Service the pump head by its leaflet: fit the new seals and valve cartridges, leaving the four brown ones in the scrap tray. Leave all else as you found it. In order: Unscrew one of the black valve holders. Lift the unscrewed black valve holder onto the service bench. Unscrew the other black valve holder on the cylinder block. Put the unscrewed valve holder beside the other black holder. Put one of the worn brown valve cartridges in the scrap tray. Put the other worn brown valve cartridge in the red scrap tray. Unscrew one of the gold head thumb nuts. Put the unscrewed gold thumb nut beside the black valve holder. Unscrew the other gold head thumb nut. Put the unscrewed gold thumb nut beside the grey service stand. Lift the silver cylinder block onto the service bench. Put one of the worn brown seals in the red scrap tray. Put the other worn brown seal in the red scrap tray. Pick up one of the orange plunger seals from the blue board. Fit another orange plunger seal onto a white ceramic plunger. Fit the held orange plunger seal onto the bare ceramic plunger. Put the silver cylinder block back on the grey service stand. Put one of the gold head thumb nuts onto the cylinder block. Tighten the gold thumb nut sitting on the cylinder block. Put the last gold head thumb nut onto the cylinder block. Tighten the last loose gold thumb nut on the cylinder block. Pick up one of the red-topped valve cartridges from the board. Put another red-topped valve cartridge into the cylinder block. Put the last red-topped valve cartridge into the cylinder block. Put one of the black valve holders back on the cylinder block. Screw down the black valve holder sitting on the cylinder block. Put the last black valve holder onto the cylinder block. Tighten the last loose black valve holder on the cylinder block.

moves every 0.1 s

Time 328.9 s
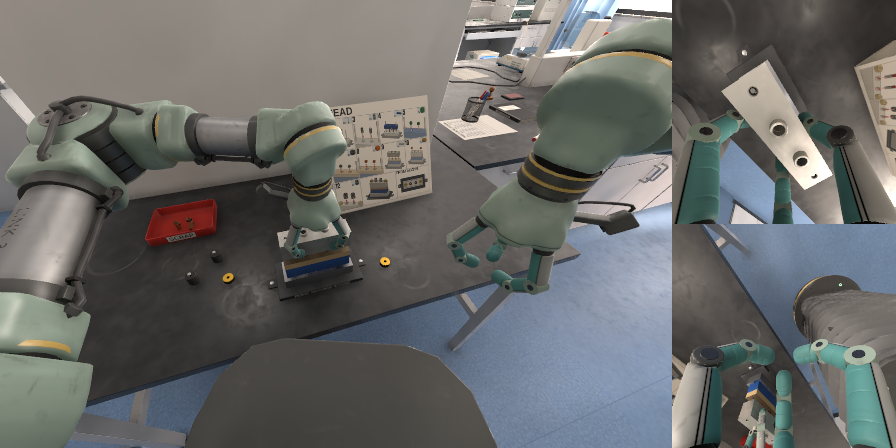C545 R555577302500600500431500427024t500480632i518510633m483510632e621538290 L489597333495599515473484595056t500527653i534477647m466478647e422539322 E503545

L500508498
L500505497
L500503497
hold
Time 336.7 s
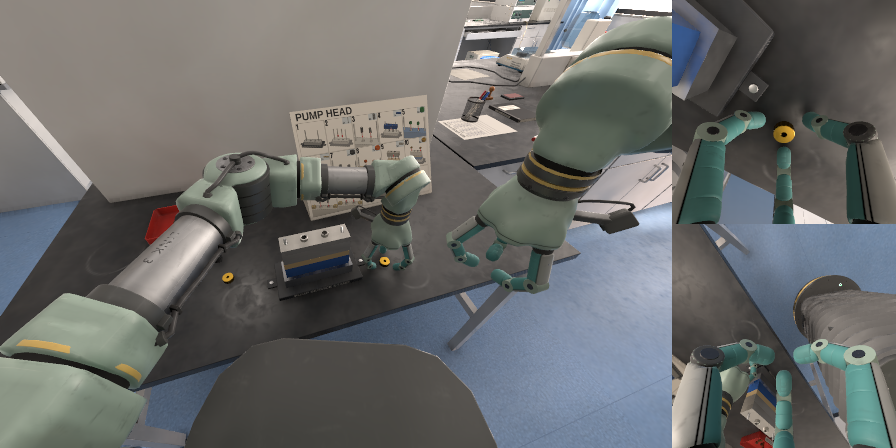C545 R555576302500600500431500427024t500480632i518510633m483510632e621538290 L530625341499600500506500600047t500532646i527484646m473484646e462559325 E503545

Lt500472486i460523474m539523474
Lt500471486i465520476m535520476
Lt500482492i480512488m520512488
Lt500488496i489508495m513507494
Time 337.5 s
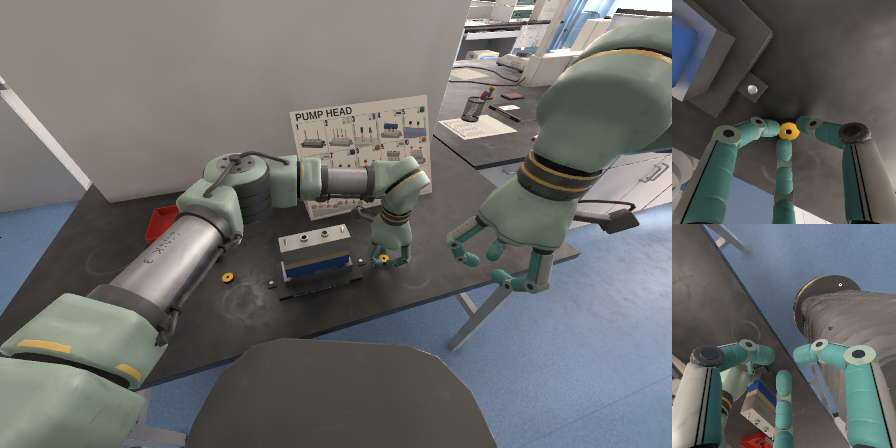C545 R555576302500600500431500427024t500480632i518510633m483510632e621538290 L530626341499600500506500600019t500524645i513493643m488493643e462559325 E503545

Lt500494498i496503498m504503499
hold
Li496504499
Lt500495499
hold
Li496504498m503504499
hold
hold
Lt500494498i495505497m504505498
Lt500493497m505505497
Li494505496
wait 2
Lt500496499i497503499m502503499
Lt500500501i500500501m500500501
Lt500502500i501499500m499499500
Lt500503500i502499500m498499500
Lt500504500i503498500m496498500
Lt500504500
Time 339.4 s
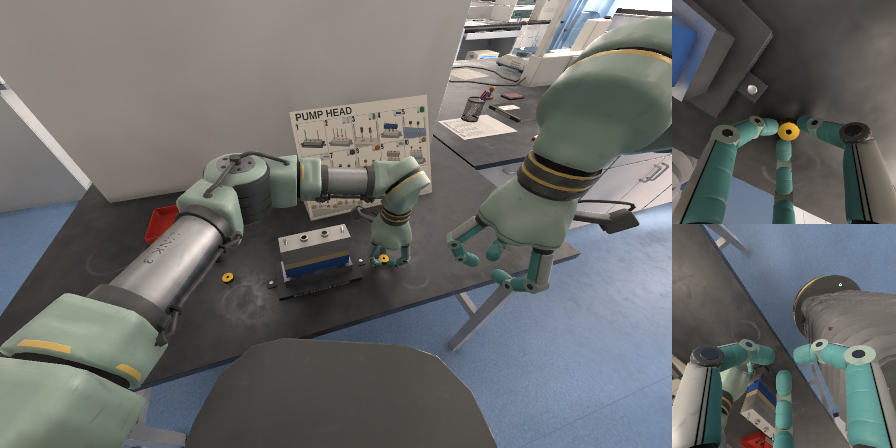C545 R555576302500600500431500427024t500480632i518510633m483510632e621538290 L530626341499600500506500600023t500526645i514492644m486492644e462559325 E503545

Li502499500
Lt500504501
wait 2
L499496499t500503501
L498491500
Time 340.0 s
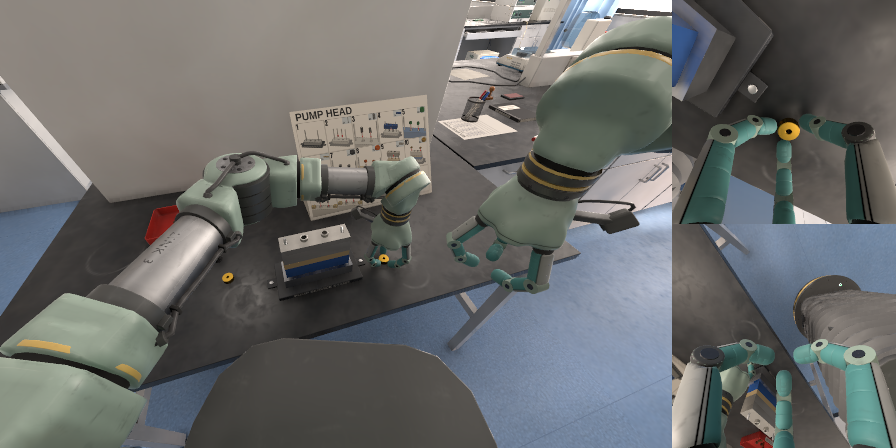C545 R555576302500600500431500427024t500480632i518510633m483510632e621538290 L530626341499600500506500600028t500530646i516491644m484491644e462559325 E503545

L498487500500502500500
L498485499500506500500t500499500i506497501m495497501
L499488499500508500500t500497501i507496502m493496502
L499492498t500498501i507495502m493496502
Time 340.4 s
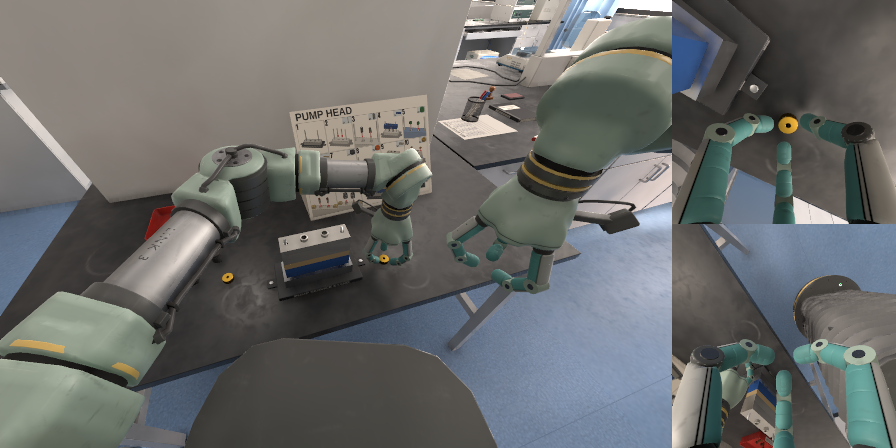C545 R555576302500600500431500427024t500480632i518510633m483510632e621538290 L530622341499600500512500599035t500529646i521489645m479488645e462556325 E503545

hold
Li503498501m497498501
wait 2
L499501502
L500504504
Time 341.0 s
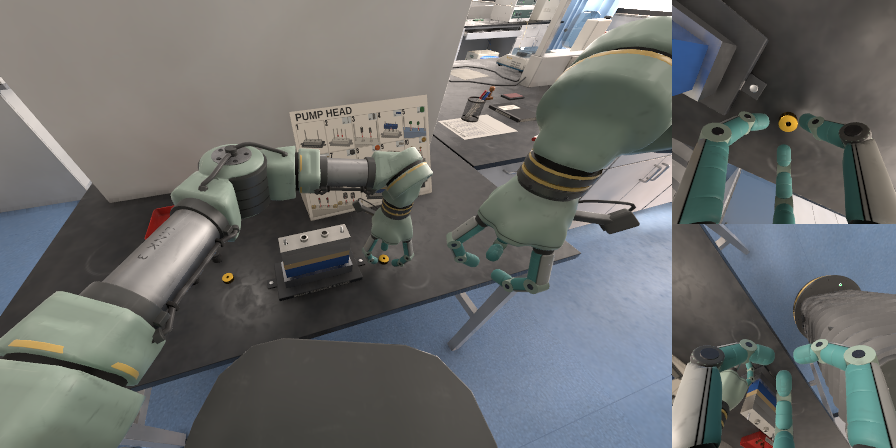C545 R555576302500600500431500427024t500480632i518510633m483510632e621538290 L530621341499600500513500599041t500528647i525486647m476486647e462555325 E503545

L500507504
L500509502
L500508501
L500506500
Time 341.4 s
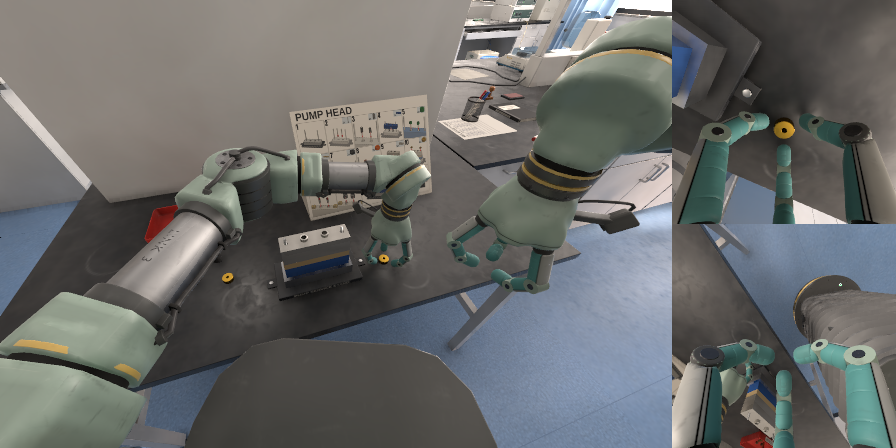C545 R555576302500600500431500427024t500480632i518510633m483510632e621538290 L530624343499600500513500599041t500528647i525486647m475486647e463557325 E503545

L499503499
L499501498
hold
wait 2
Lt500496500i496502500m504502500
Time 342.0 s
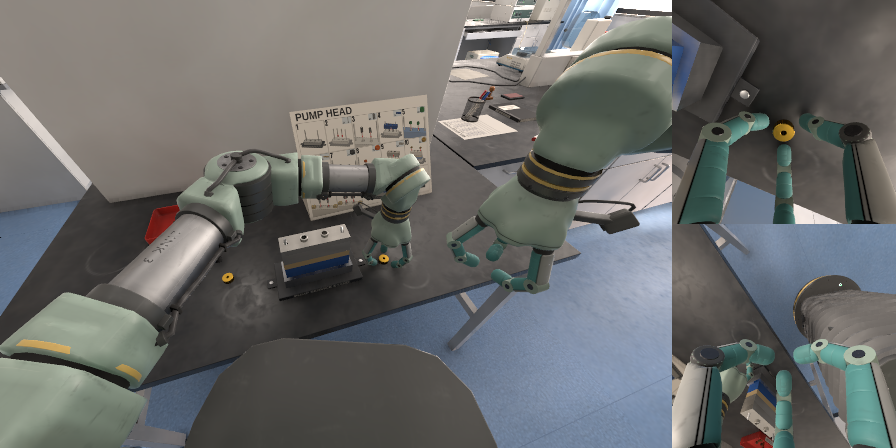C545 R555576302500600500431500427024t500480632i518510633m483510632e621538290 L530625343499600500513500599040t500528647i525486647m476486647e463558325 E503545

Lt500495500
Lt500495500i496502500m504502500
Lt500495500i496502500m505502500
Lt500495500i496502500m504502500
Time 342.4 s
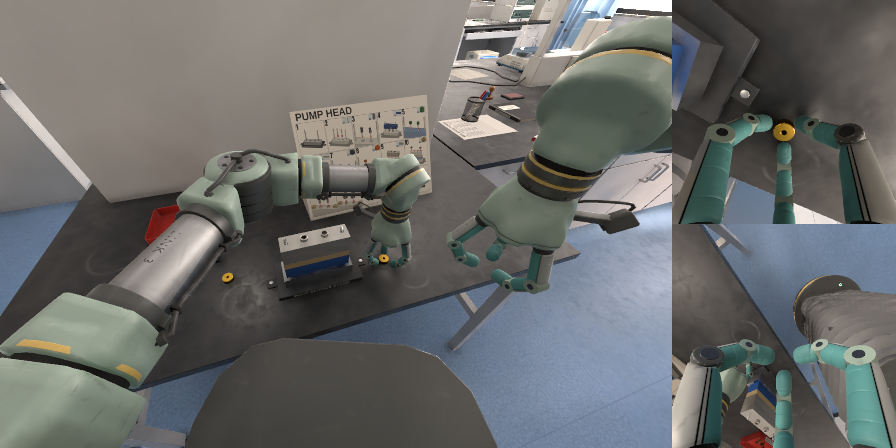C545 R555576302500600500431500427024t500480632i518510633m483510632e621538290 L530625343499600500513500599031t500523647i521488647m479488647e463558325 E503545

Lt500495500i496502500m504503500
Lt500495500i496503500m505503500
Lt500495500i496503500
Lt500499500i495503500m505503500
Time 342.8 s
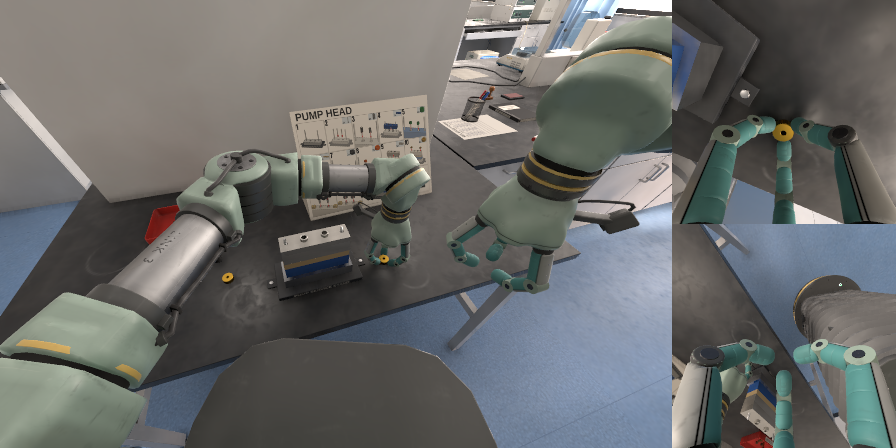C545 R555576302500600500431500427024t500480632i518510633m483510632e621538290 L530625343499600500513500599022t500518647i517490647m483490647e463558325 E503545

Lt500498498i497502498m503502498
Lt500494497i493504496m507504496
Lt500490496i489506494m511506494
Lt500490496i489506494
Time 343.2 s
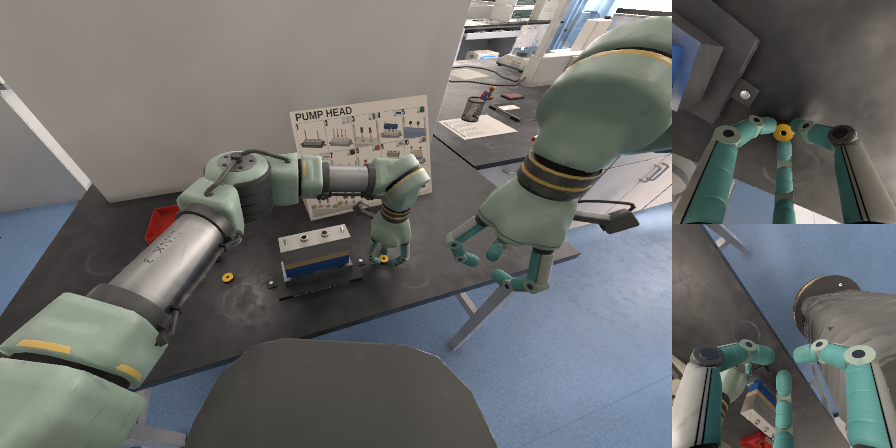C545 R555576302500600500431500427024t500480632i518510633m483510632e621538290 L530625343499600500513500599020t500517646i516491647m484491646e463558325 E503545

L499499499t500491496
Li489507494
L499494499500499499500
L499486499500498499500
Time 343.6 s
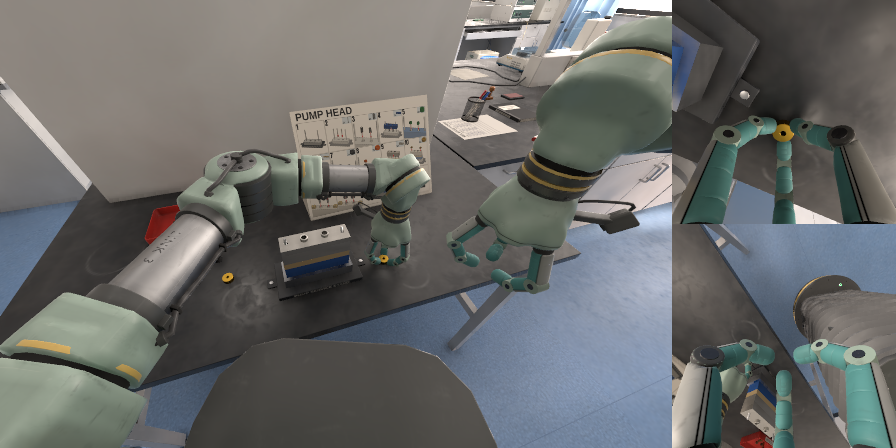C545 R555576302500600500431500427024t500480632i518510633m483510632e621538290 L530625343499600500513500599019t500516646i516491646m484491646e463558325 E503545

L499472499500492500500
L498458499500483500500
L499443499500473500500
L499430499500464500500
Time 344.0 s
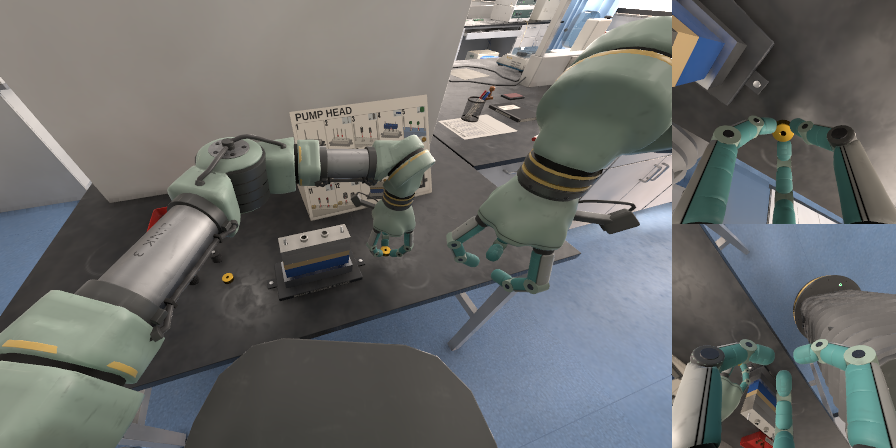C545 R555576302500600500431500427024t500480632i518510633m483510632e621538290 L530617343499600500502500600019t500516646i516491646m484491646e462551325 E503545

L499421499500458500500
L498416498500455500500
L491416496500453500500e498453492
L481418494500452500500e490455492
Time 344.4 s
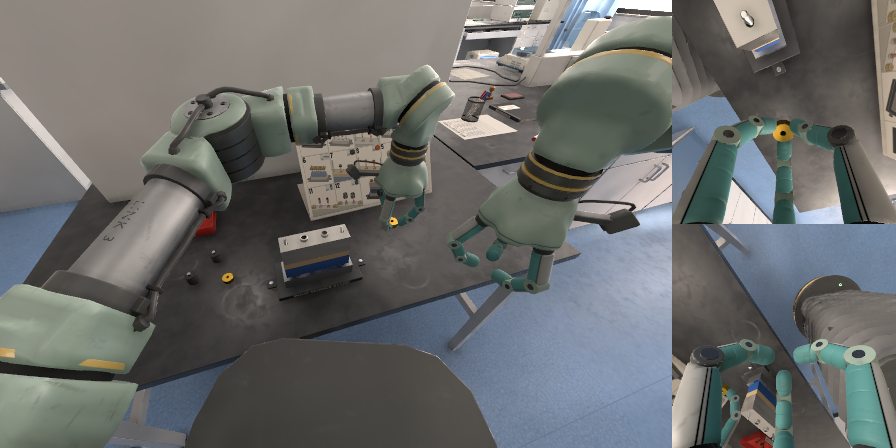C545 R555576302500600500431500427024t500480632i518510633m483510632e621538290 L530589343499600500452500588019t500516646i516491646m484491646e462536323 E503545

L467424494500451500500e477459493
L454431492500451500500e465464494
L445446490499448500500
L440466488499443500500
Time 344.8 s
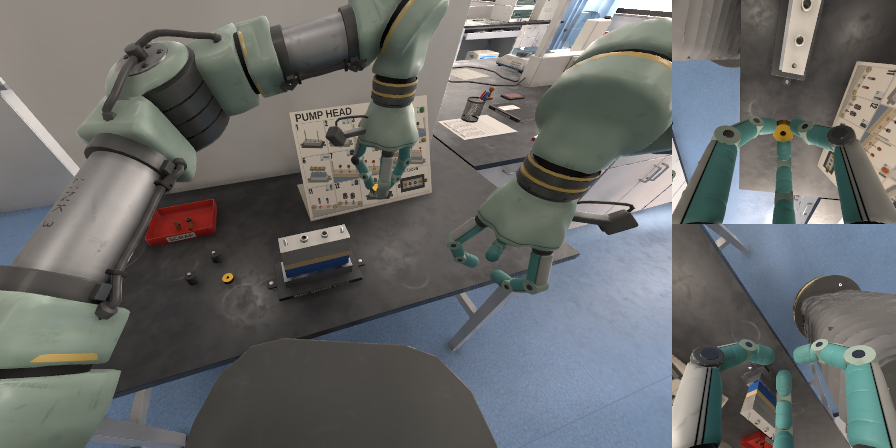C545 R555577302500600500431500427024t500480632i518510633m483510632e621538290 L518567341500600500413500549019t500516646i516491646m484491646e451524322 E503545

L447495489499442500500
L463526492500444501500
L479548495500451501500
L492558498500458501500
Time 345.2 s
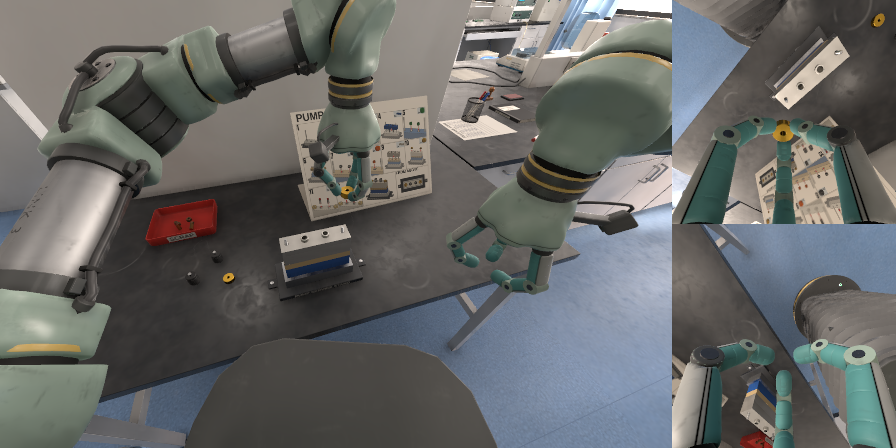C545 R555577302500600500431500427024t500480632i518510633m483510632e621538290 L504570338500600500401500489019t500516646i516491646m484491646e439530324 E503545

L497555499500467500500
L499545499500476500500
L499530498500485500500
L499516498500492500500
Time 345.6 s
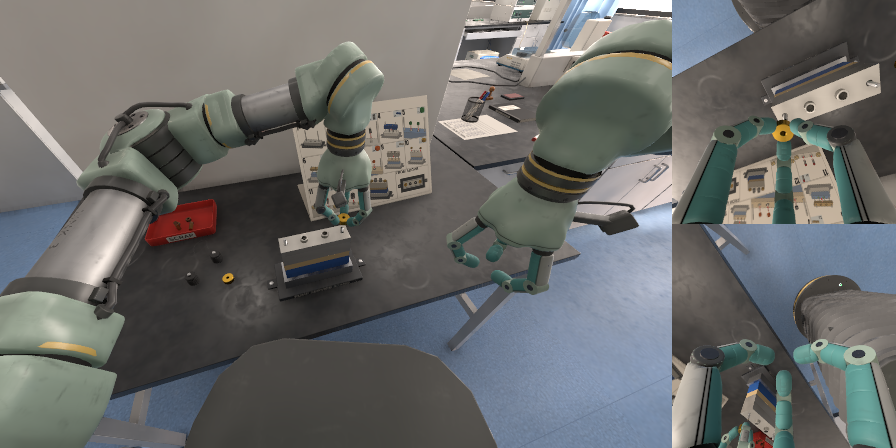C545 R555577302500600500431500427024t500480632i518510633m483510632e621538290 L504586338500600499409499459019t500516646i516491646m484491646e437544326 E503545

hold
hold
hold
hold
L497500499
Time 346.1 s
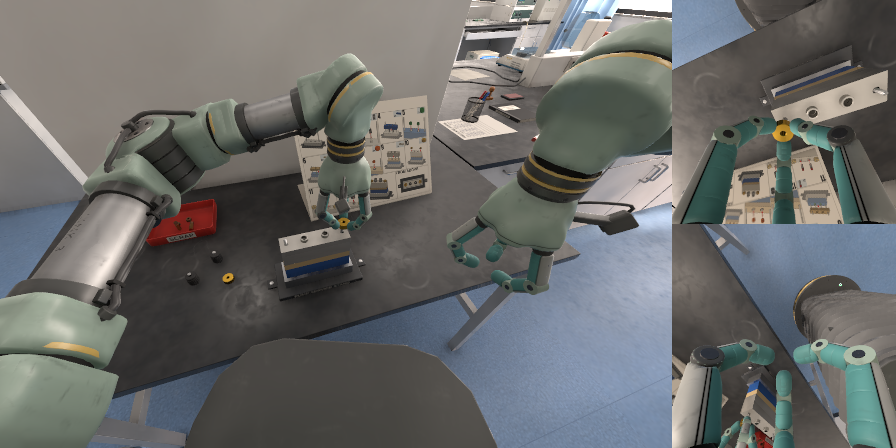C545 R555577302500600500431500427024t500480632i518510633m483510632e621538290 L504588338500600499410499456019t500516646i516491646m484491646e437546326 E503545

L496501498i490508495m511506495
hold
hold
hold
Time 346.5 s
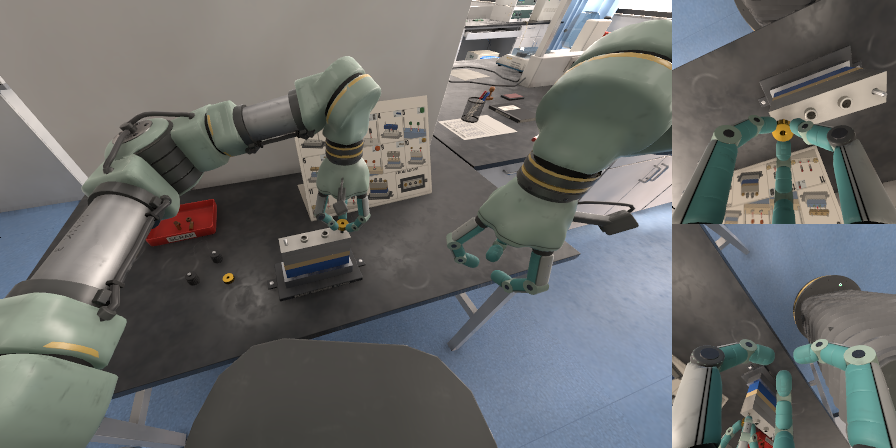C545 R555577302500600500431500427024t500480632i518510633m483510632e621538290 L503589338500600499410499456019t500516646i516491647m485491646e436546326 E503545

hold
L498499499
hold
L498501499i488506494m509506495
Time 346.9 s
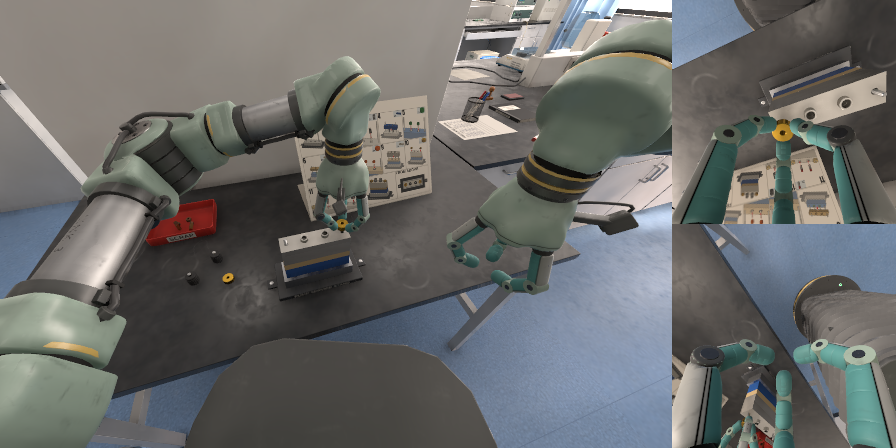C545 R555577302500600500431500427024t500480632i518510633m483510632e621538290 L503589338500600499410499456019t500516646i517491647m485491646e436546326 E503545

L498502499
L498505499
L498506499
L499506499
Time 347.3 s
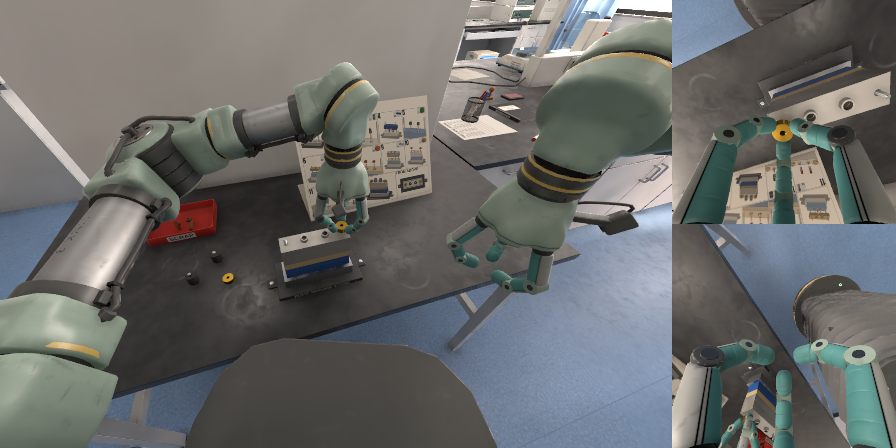C545 R555577302500600500431500427024t500480632i518510633m483510632e621538290 L502591338500600499410499456019t500516646i516491647m485491646e436548326 E503545

L499505499
hold
hold
hold
